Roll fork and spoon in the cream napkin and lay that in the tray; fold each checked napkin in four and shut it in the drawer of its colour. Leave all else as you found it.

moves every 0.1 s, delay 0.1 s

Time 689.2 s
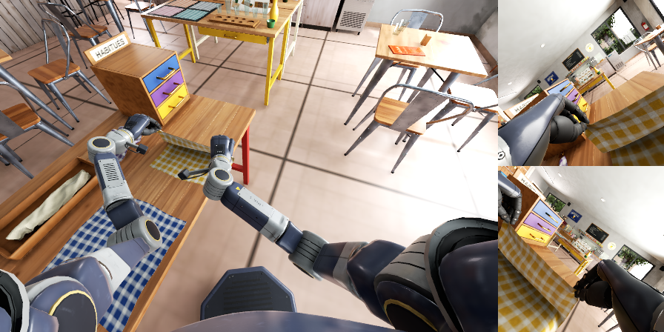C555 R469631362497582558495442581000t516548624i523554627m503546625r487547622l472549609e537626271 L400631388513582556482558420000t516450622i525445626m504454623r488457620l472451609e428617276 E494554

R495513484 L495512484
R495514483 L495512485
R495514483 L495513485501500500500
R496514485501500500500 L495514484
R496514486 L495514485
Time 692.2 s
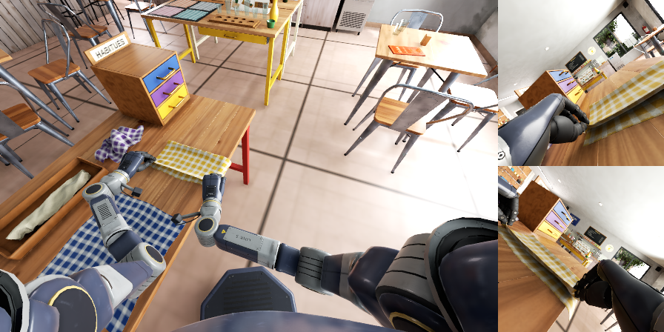C555 R461655342496578563496437578000t516548624i523554627m503546625r487547622l472549609e539628263 L392655367514578561483563424000t516450622i525445626m504454623r488457620l472451609e431624263 E494554

R501500498t500501498i498497498m501505499r500508500l499506501 L501500498t500502499i497504497m500493501r499490501l499494500
Rt499489500i499504499m500510500r500510500l500509500 Lt499513501i497499499m500491501r500490501l500490500
Rt499487500i499505499m501511500l500508500 Lt499516502i498498499m500488502r500491501l500493500
Rt499486501i498503498m501510501r500505500l500506500 Lt499518503m500488503r500493501l500494500
Rt500493500i498501499m501504500l500504500 Lt499510502i499499500m500493502l500497500
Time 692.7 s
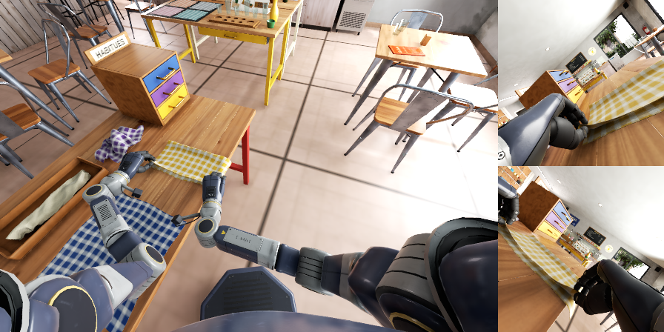C555 R461655342497578563496437578006t515537624i522558625m504558625r487557622l472559609e539628263 L392655367514578561483563424006t515464624i522442625m504442625r488444621l472442609e431624263 E494554

Rt500498500i499500500 Lt500502501m500499501
Rt500498500i500503500m500502500r500504500l501504500 Lt500501500i500496500m500498500r500495500l500495500
Ri500503500 Lr500496500
Ri500503500l500503500 L501499499
hold
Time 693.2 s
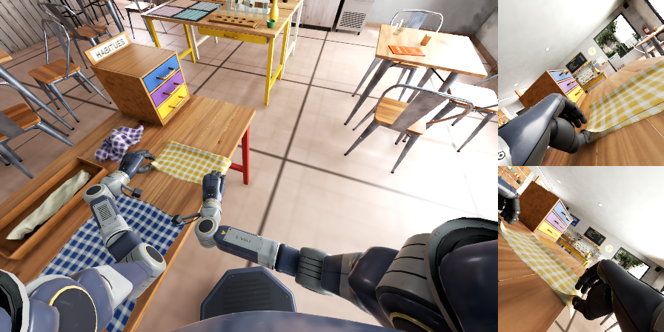C555 R461655342497578563496437578014t515533624i521561625m504561625r487562622l473564609e539628263 L392655367514578561483563424014t515468624i521438625m504438625r488438622l472436609e431624263 E494554

Rt500496500i500504500m500504500r500504500l500504500 Lt500504500i500496500m500496500r500496500l501496500
R501499498 L501499498
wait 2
Rt500499500m500501500l500501500 Lt500501500
R501500497 L500499497
R501500494t500498500i500501500r500501500l500501500 L499499494t500501500i500499500m500499500r500499500
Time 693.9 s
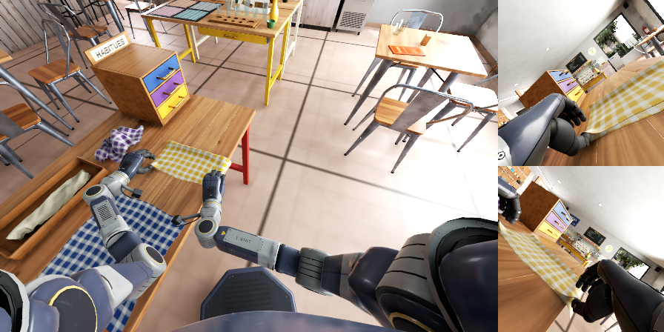C555 R461655341497578563496437578022t515529624i521565625m504566625r487566622l473568609e540628263 L392655366514578561483563424022t515472624i521435625m504434625r488434622l473432609e431625262 E494554

R501499491l500501500 L499499492
R501498490m500501500r500501500l500501500 L499499490t500501500m500499500r500499500l500499500
R502499489 L499498489
R502499488i500501500m500501500r500501500l500501500 L499498488t500501500i500499500m500499500r500499500l500498500
R501498488 L499498489t500501500
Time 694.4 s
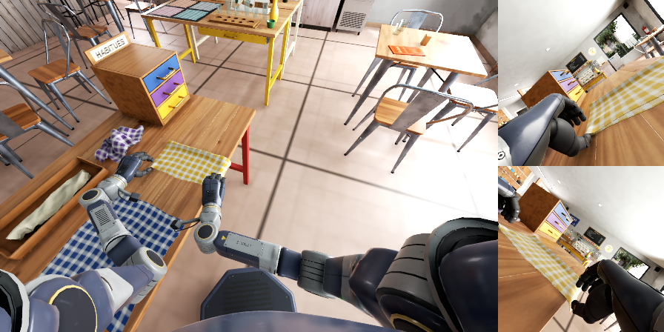C555 R461655337497578563495437578024t514527624i521566625m504567625r487567622l473569609e541628261 L391655362514578562483563424024t515473624i521434625m504433625r488433622l473431609e433626259 E494554

R501497490t500498500i500503500m500502500r500502500l500502500 L499498490t500502500i500498500m500498500r500498500l500498500
R501494491l500502500 L498493491t500502500
R501489491t501497500i500503500m500503500r500503500l500503500 L498488492t500503500i500497500m500497500r500497500l500497500
R501483492 L500483492
R501479493t500497500i500503500m500503500r500503500l500503500 L501480493t500503500i500497500m500497500r500497500l500497500
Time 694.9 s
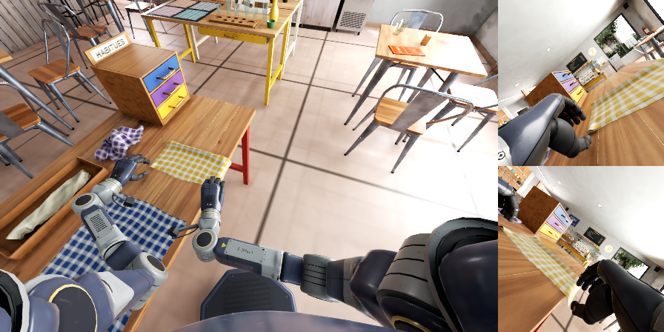C555 R462651332497578563496437578030t515525624i521570625m504569625r487570622l472572609e542629260 L390652357514578561483563424030t515475624i521431625m504431625r487430622l473428609e434627257 E494554

R502481494 L500480495
R501485495 L500484496
R501491497 L500490497
hold
hold
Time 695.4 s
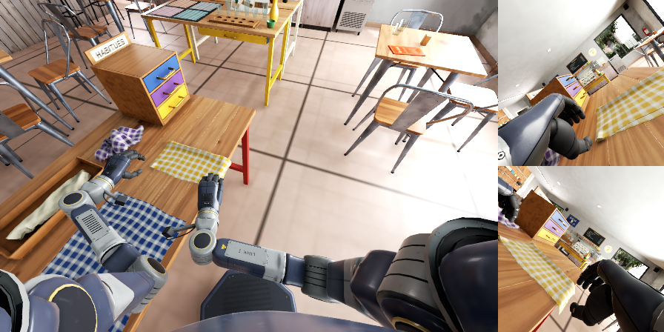C555 R462644329497578563495437578035t515522624i521572625m504572625r487572622l472574609e542629259 L389644355514578561483563424034t514478624i521428625m504428625r487428622l473426609e434627256 E494554

hold
R506499498500498500500t500498500i500501500m500502500r500502500l500502500 L508498496t501502500i500499500m500499500r500499500l500499500
R512497496500497500500t500497500i500503500m500503500r500503500l500503500 L516498492t501503500i500498500m500498500r500498500l500498500
R517496495501496500500 L522497489
R519495494501495500500t500496500i500503500m500503500r500503500l500503500 L523496488t500502500i499498500m500498500r500498500l500497500
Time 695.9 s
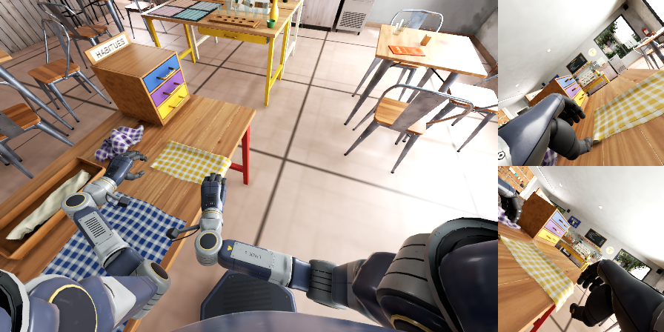C555 R466643328494578563492437577039t515520624i521574625m504574625r487575622l472577609e547630255 L395644352513578561483563424038t515480624i522427625m504427625r487426622l473424609e437628252 E494554

R521495494500495500500 L525496488l500498500
R522496494500495501500t500497500i500503500m500503500r500503500l500503500 L526497487500501499500t500502500i500498500m500498500r500498500l500498500
R524496493501494501500 L528497486
R525495493501493500500t500497500i500503500m500503500r500503500l500503500 L530496485501501500500t500503500i500497500m500498500r500497500l500498500
R526494493501493500500 L532496483t500502500m500498500
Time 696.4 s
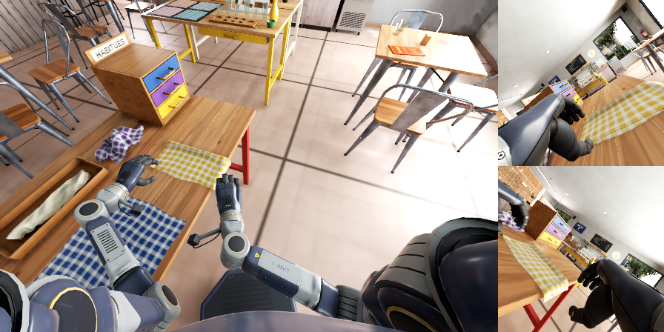C555 R477640325487577562484437576047t514516624i521578625m504578625r487578622l472580609e559629238 L409642345515577562482563425043t515482624i521424625m504424625r487424622l473422609e445630239 E494554

R526494493500494500500t501497500i500503500m500503500r500503500l500503500 L533496482t500502500i500498500m500498500r500498500l500498500
R526495493500494500500 L534496483
R526495493501493501500t500497500i500503500m500503500r500503500l500503500 L534496483t500502500i500498500m500498500r500498500l500498500
R525495493501494501500 L535496482l500498500
R524495493500494500500t500497500i500503500m500503500r500503500l500503500 L535496482t500503500i500498500m500498500r500498500l500497500
